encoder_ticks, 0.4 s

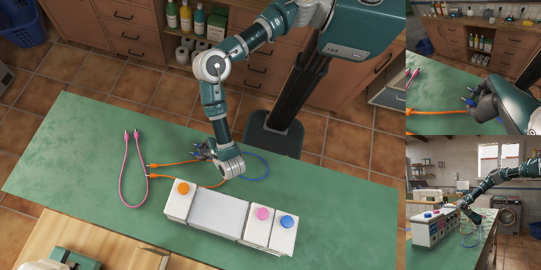R joints 83 40 -123 77 -95 96 45, 480 -369 929, 18 -55 -82, -98 -14 -12, 5, tips 16 31 123, 17 58 123, 6 43 73, -10 40 65, -21 39 59. Torso joints 829. Base. Camera 815 -252 1945, -37 -11 -92, -30 96 0
2996,2503,653,2921,970,3135,2564,5,16,31,123,17,58,123,6,43,73,-10,40,65,-21,39,59,829,0,0,2048

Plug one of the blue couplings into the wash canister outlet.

2977,2501,650,2914,964,3119,2569,13,15,27,124,14,67,125,6,43,74,-10,40,66,-21,39,59,829,0,0,2048
